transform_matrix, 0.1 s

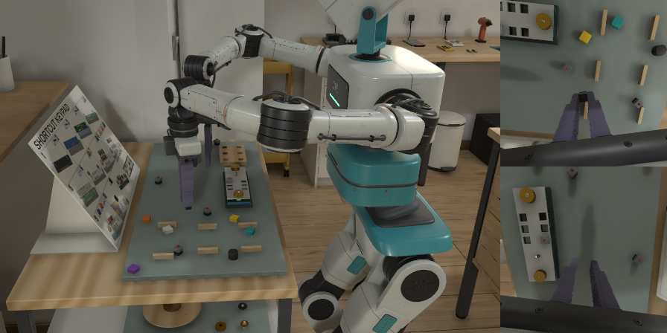R 480 -85 80, -1 0 -100, 98 -20 -1, 24. L 514 124 79, 0 0 -100, -24 97 0, 15. Base. Camera 460 1183 653, -8 -90 -42, -100 8 1
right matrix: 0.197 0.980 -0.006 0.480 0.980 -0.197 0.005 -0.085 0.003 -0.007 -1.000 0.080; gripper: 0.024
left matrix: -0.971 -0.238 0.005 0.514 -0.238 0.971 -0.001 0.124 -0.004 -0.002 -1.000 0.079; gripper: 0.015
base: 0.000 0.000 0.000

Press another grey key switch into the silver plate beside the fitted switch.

right matrix: 0.340 0.940 0.002 0.535 0.940 -0.340 0.001 -0.099 0.002 0.002 -1.000 0.076
left matrix: -0.816 -0.577 -0.004 0.485 -0.577 0.816 0.003 0.109 0.002 0.004 -1.000 0.083; gripper: 0.009
